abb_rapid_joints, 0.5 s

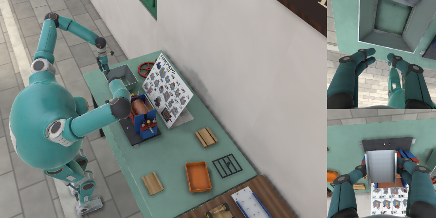R joints 132 54 -107 122 106 -62 -4, 382 -77 237, 14 1 -99, -1 100 0, 51, tips 0 -34 145, 12 34 146, -12 34 146. L joints 118 89 -118 116 -77 66 -37, 403 342 169, 0 0 -100, 19 -98 0, 26, tips 0 22 145, 12 -21 146, -12 -22 147. Torso joints 471. Base. Camera 59 -1132 1581, 31 56 -77, 90 -44 4
T_ROB_R: MoveAbsJ [132.5,54.1,-106.6,122.4,106.0,-62.1,-4.0], vmax, fine, tool0;
T_ROB_R: g_MoveTo 50.7;
T_ROB_R: Set_thumb [0.0,-34.2,145.3];
T_ROB_R: Set_index [11.5,33.7,146.5];
T_ROB_R: Set_middle [-11.5,33.5,146.4];
T_ROB_L: MoveAbsJ [118.5,89.2,-117.9,116.1,-77.3,65.7,-36.8], vmax, fine, tool0;
T_ROB_L: g_MoveTo 26.4;
T_ROB_L: Set_thumb [0.0,22.1,145.3];
T_ROB_L: Set_index [11.5,-21.4,146.1];
T_ROB_L: Set_middle [-11.5,-21.6,146.9];
Set_torso [470.7];
Set_base [0.0,0.0,0.0];

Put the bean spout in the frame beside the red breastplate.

T_ROB_R: MoveAbsJ [123.3,44.2,-112.6,122.6,90.0,-53.6,9.0], vmax, fine, tool0;
T_ROB_R: g_MoveTo 36.1;
T_ROB_R: Set_thumb [0.0,-18.5,142.1];
T_ROB_R: Set_index [11.5,21.3,144.4];
T_ROB_R: Set_middle [-11.5,21.0,144.2];
T_ROB_L: MoveAbsJ [118.8,89.3,-117.8,116.4,-77.4,65.9,-36.6], vmax, fine, tool0;
T_ROB_L: g_MoveTo 26.9;
T_ROB_L: Set_thumb [0.0,22.6,146.1];
T_ROB_L: Set_index [11.5,-21.6,146.1];
T_ROB_L: Set_middle [-11.5,-22.1,146.6];
Set_base [0.1,0.2,0.0];
